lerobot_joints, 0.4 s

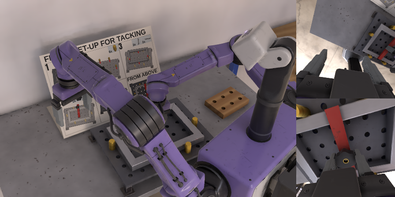R joints 101 27 71 99 72 89 -116, 478 -60 113, 0 0 -100, -34 -94 0, 47. L joints 161 18 13 85 8 -95 40, 518 275 376, 0 0 -100, 0 -100 0, 94. Torso joints 749. Base. Camera -241 762 1226, 51 -55 -66, -71 -70 3
{"right_j1.pos": 101.1, "right_j2.pos": 26.9, "right_j3.pos": 70.7, "right_j4.pos": 99.3, "right_j5.pos": 71.7, "right_j6.pos": 88.6, "right_j7.pos": -116.4, "right_grip.pos": 50, "left_j1.pos": 160.9, "left_j2.pos": 17.7, "left_j3.pos": 12.9, "left_j4.pos": 85.2, "left_j5.pos": 7.7, "left_j6.pos": -95.3, "left_j7.pos": 39.7, "left_grip.pos": 100, "t1.pos": 748.8, "forward.pos": 0.0, "left.pos": 0.0, "turn_left.pos": 0.0}

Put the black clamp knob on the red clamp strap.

{"right_j1.pos": 96.3, "right_j2.pos": 27.7, "right_j3.pos": 75.6, "right_j4.pos": 98.9, "right_j5.pos": 65.8, "right_j6.pos": 93.1, "right_j7.pos": -59.2, "right_grip.pos": 40, "left_j1.pos": 160.8, "left_j2.pos": 17.9, "left_j3.pos": 12.8, "left_j4.pos": 85.6, "left_j5.pos": 7.3, "left_j6.pos": -94.7, "left_j7.pos": 39.5, "left_grip.pos": 100, "t1.pos": 751.9, "forward.pos": 0.0, "left.pos": 0.0, "turn_left.pos": 0.0}
